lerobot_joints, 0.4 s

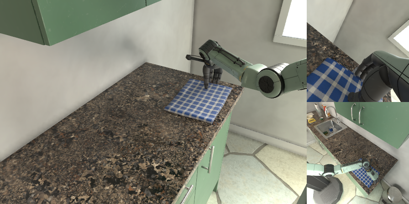R joints -61 43 51 -32 -75 61, 514 593 23, -1 -1 -100, 100 5 -1, 51, tips 20 21 149, 27 91 150, 5 91 150, -16 92 146. Torso joints 733. Camera -571 223 681, 68 46 -57, 54 -84 -3
{"j1.pos": -61.1, "j2.pos": 43.2, "j3.pos": 50.8, "j4.pos": -31.6, "j5.pos": -75.1, "j6.pos": 61.0, "grip.pos": 44, "thumb_x.pos": 19.6, "thumb_y.pos": 21.3, "thumb_z.pos": 148.7, "index_x.pos": 26.9, "index_y.pos": 90.8, "index_z.pos": 150.1, "middle_x.pos": 5.5, "middle_y.pos": 91.3, "middle_z.pos": 149.8, "ring_x.pos": -16.0, "ring_y.pos": 91.9, "ring_z.pos": 145.5, "t1.pos": 733.0}

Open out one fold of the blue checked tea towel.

{"j1.pos": -62.0, "j2.pos": 41.5, "j3.pos": 53.2, "j4.pos": -33.3, "j5.pos": -75.2, "j6.pos": 62.0, "grip.pos": 33, "thumb_x.pos": 19.7, "thumb_y.pos": 27.6, "thumb_z.pos": 148.7, "index_x.pos": 26.9, "index_y.pos": 83.5, "index_z.pos": 150.1, "middle_x.pos": 5.5, "middle_y.pos": 83.4, "middle_z.pos": 149.8, "ring_x.pos": -16.0, "ring_y.pos": 83.9, "ring_z.pos": 145.5, "t1.pos": 733.0}
